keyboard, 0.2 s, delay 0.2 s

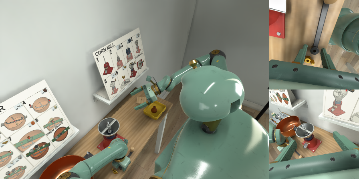R 4 657 652, -87 47 -18, -20 0 98, 109. L -76 938 400, 0 100 0, 83 0 -56, 40. Base. Camera 954, 0 66 75, 100 0 0

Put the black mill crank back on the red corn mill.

L> r3 s1 x40
